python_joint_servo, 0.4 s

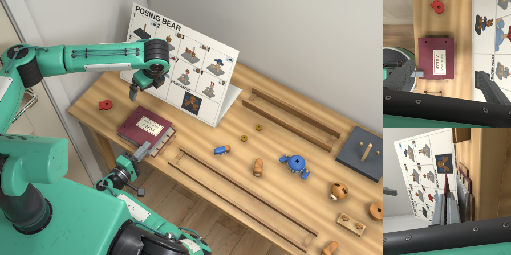R joints 21 2 -78 75 -69 -87 7, 534 50 39, 97 -24 -1, -3 -7 -100, 2. L joints 80 16 -86 82 70 -103 -49, 641 75 229, 6 29 -95, 92 -39 -6, 110. Torso joints 765. Base. Camera -145 -461 1522, 46 23 -86, 38 -92 -4
right.servo_j([0.361, 0.027, -1.355, 1.314, -1.206, -1.512, 0.118])
right.gripper.move(0.002)
left.servo_j([1.395, 0.282, -1.509, 1.430, 1.221, -1.804, -0.855])
left.gripper.move(0.110)
torso.move(0.765)
base.move(0.000, 0.000, 0.000)

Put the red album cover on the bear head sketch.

right.servo_j([0.359, 0.018, -1.357, 1.287, -1.213, -1.509, 0.141])
right.gripper.move(0.000)
